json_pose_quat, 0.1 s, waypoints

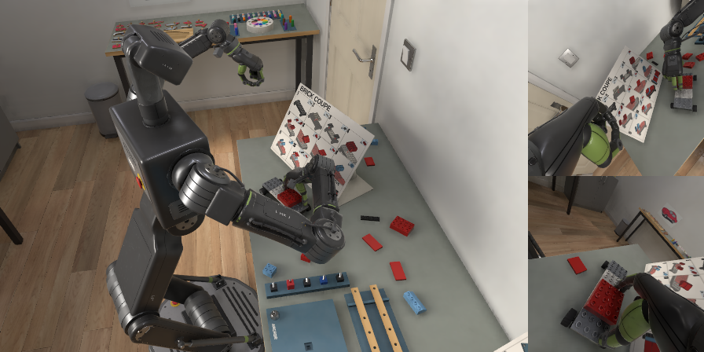R 410 -54 57, 0 0 -100, -8 100 0, 83, tips 15 -2 125, 24 95 126, 6 98 125, -10 41 62, -22 39 58. L 445 269 324, 0 -1 -100, -77 64 -1, 0, tips 17 -42 106, 20 -51 108, 7 -45 64, -10 -42 57, -21 -42 52. Base. Camera -157 -867 1061, 35 65 -68, 85 -52 -5
{"right": {"position": [0.410, -0.054, 0.057], "rotation": [0.000, 0.038, -0.999, 0.000], "gripper": 0.083, "thumb": [0.015, -0.002, 0.125], "index": [0.024, 0.095, 0.126], "middle": [0.006, 0.098, 0.125], "ring": [-0.010, 0.041, 0.062], "little": [-0.022, 0.039, 0.058]}, "left": {"position": [0.445, 0.269, 0.324], "rotation": [0.000, -0.422, 0.906, -0.003], "gripper": 0.000, "thumb": [0.017, -0.042, 0.106], "index": [0.020, -0.051, 0.108], "middle": [0.007, -0.045, 0.064], "ring": [-0.010, -0.042, 0.057], "little": [-0.021, -0.042, 0.052]}, "base": [0.000, 0.000, 0.000]}

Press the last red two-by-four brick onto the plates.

{"right": {"position": [0.410, -0.054, 0.060], "rotation": [0.004, 0.040, -0.999, 0.006], "gripper": 0.081, "thumb": [0.015, -0.001, 0.124], "middle": [0.007, 0.094, 0.125], "ring": [-0.010, 0.042, 0.063], "little": [-0.022, 0.039, 0.059]}, "left": {"position": [0.445, 0.269, 0.325], "rotation": [-0.001, -0.424, 0.906, -0.003], "thumb": [0.021, -0.062, 0.091], "index": [0.023, -0.033, 0.094], "little": [-0.022, -0.042, 0.052]}}
